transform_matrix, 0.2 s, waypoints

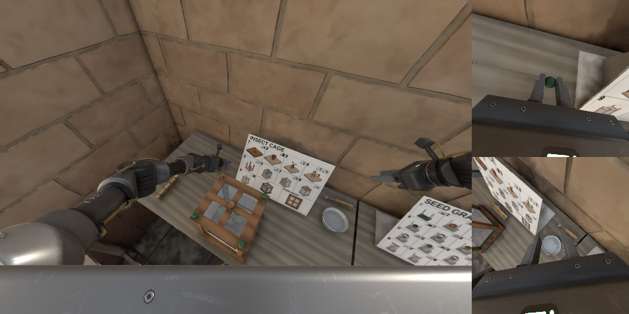R 408 -498 361, 45 21 -87, 42 -91 0, 38. L 678 55 78, 59 -33 -74, -49 -87 -1, 21. Base. Head 0 52. Camera 126 0 830, 62 0 -79, 0 -100 0
right matrix: 0.786 0.423 0.452 0.408 0.368 -0.906 0.208 -0.498 0.497 0.003 -0.868 0.361; gripper: 0.038
left matrix: 0.641 -0.492 0.589 0.678 -0.367 -0.870 -0.329 0.055 0.675 -0.005 -0.738 0.078; gripper: 0.021
base: 0.000 0.000 0.000
head: 0.001 0.906

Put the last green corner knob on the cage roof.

right matrix: 0.785 0.423 0.452 0.408 0.368 -0.906 0.208 -0.498 0.497 0.003 -0.867 0.361
left matrix: 0.628 -0.522 0.577 0.667 -0.389 -0.853 -0.349 0.055 0.674 -0.006 -0.738 0.133; gripper: 0.009
